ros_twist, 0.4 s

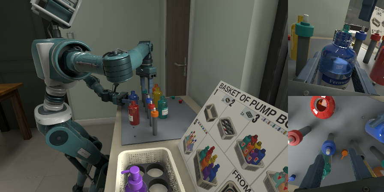R 344 -349 986, 0 1 -100, -7 100 1, 46. L 339 -227 895, 51 -86 0, -86 -51 0, 53. Base. Camera -114 -1010 1241, 52 78 -34, 82 -57 -4

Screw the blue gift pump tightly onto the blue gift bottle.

right_twist: {linear: {x: -0.001, y: -0.031, z: -0.085}, angular: {x: -0.01, y: 0.01, z: 0.22}}
right_gripper: {position: 0.046}
left_twist: {linear: {x: 0.000, y: 0.000, z: 0.000}, angular: {x: 0.00, y: 0.00, z: 0.00}}
left_gripper: {position: 0.043}
cmd_vel: {linear: {x: 0.000, y: 0.000}, angular: {z: 0.000}}
